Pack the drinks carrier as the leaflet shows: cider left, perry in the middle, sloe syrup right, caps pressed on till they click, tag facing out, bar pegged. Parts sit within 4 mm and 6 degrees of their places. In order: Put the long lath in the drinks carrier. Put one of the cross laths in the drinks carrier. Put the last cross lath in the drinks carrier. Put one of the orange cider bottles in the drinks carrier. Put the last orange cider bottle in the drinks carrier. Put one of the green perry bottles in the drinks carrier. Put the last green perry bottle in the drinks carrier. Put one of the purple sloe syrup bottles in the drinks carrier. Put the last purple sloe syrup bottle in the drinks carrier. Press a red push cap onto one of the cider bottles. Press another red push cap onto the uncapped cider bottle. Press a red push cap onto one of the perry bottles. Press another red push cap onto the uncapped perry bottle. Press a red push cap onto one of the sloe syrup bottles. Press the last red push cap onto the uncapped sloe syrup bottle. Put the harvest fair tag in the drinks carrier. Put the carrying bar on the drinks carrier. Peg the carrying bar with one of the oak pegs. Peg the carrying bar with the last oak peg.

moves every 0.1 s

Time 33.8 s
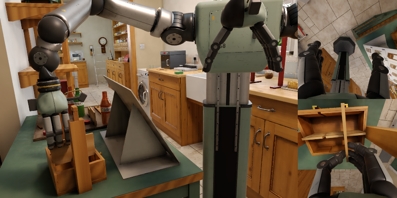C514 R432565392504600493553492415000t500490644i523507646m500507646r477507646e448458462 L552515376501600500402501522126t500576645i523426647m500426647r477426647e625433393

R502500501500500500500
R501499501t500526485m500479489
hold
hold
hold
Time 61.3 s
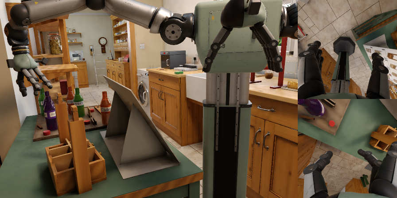C514 R380539462510599494585488449063t500452645i523603629m500534647r477603629e448449487 L552515376501600500402501522126t500576645i523426647m500426647r477426647e625433393

R504499553502487502500t500509500m500495500
R505499553501487502500t500509500m500496500
R505499553501487502500t500509500m500496500
R505499553502488502500t500511500
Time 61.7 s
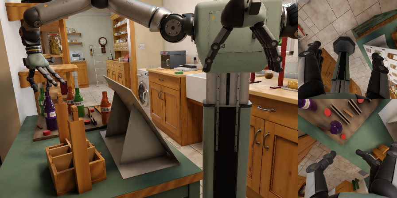C514 R380539485508600497594492467049t500462645i523603629m500529647r477603629e450446500 L552515376501600500402501522126t500576645i523426647m500426647r477426647e625433393

R504499553502488502500t500504499i500499500m500492498
R504499553501487502500t500512497i500497502m500479494r500497503
R504498553501487502500t500502500i500500499m500501500r500499500
R505499554501488502500t500502501i500502499r500500499
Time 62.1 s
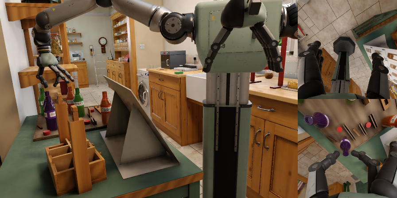C514 R381539508506600499599494486032t500470644i523601630m500520645r477601631e454443509 L552515375501600500402501522126t500576645i523426647m500426647r477426647e625433393

R505499553501488502500t500499501i500502499r500502498
R504498553500488502500
R504499553500489502500
R504499554501489502500
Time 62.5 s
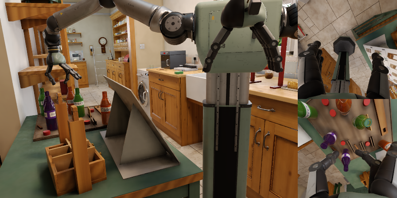C514 R381539531503600500600497503041t500469645i523603629m500528646r477603629e456443516 L552515376501600500402501522126t500576645i523426647m500426647r477426647e625433393

R504499554501489502500
R504499552500490502500
R504500550500491502500
R503502541500493502500
